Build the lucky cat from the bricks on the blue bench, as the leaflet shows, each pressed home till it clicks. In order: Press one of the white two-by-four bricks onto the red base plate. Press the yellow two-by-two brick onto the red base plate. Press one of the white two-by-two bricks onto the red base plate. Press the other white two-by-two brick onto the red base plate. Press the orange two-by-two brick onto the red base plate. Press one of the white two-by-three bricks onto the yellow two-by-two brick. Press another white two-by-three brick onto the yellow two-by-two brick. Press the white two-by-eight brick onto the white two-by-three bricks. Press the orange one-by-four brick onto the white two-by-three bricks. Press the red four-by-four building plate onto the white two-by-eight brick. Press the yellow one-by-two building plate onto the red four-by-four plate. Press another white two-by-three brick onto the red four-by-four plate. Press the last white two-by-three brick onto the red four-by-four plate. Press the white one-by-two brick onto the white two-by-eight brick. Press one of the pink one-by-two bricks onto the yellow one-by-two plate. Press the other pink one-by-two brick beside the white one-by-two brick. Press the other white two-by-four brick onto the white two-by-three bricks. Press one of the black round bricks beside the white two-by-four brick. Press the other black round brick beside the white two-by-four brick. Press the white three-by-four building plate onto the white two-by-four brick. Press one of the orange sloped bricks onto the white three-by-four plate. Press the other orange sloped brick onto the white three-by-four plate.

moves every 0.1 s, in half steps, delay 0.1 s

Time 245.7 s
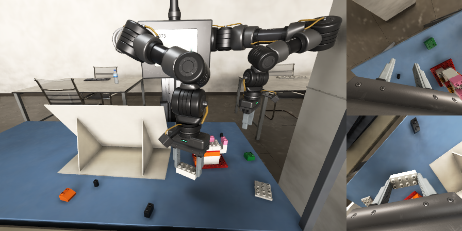C522 R512582350500600499414500552062e472492392 L583581416500600500431500428046e639488420

R545468550502470500500e509468505
R549470549502468500500
R547474554502468502500
R548472556500468500500
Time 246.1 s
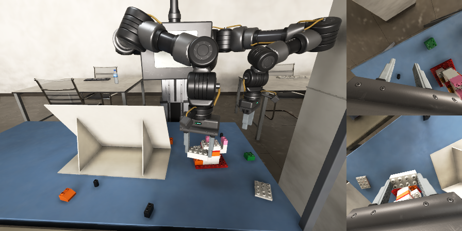C522 R523574362499600500404499528062e474482394 L583581416500600500431499428046e639488420

R544482562500468500500
R541490566500468500500
R539498572502468500500
R537504573502470500500
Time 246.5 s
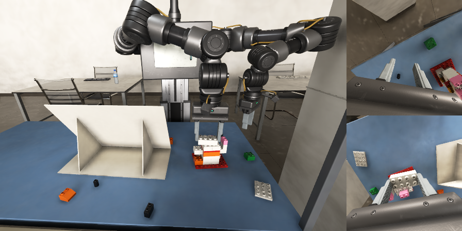C522 R532571376499600500400499505062e478478396 L583581416500600500431500428046e639488420

R524510558500480500500
R510514539500490500500
R500512518
R499506506
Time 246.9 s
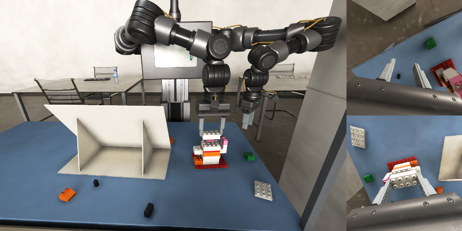C522 R535573385499600500400499495062e480479396 L583581416500600500431499428046e639488420

hold
hold
hold
R504500500
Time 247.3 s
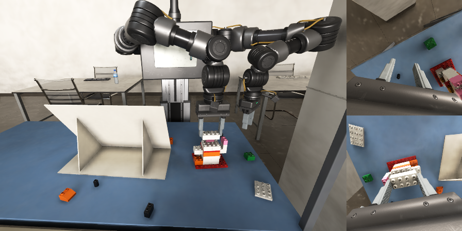C522 R535574385499600500400499495062e480479396 L583581416500600500431499428046e639488420

R508502497500500498500
R508506499
R502508500
R500510500
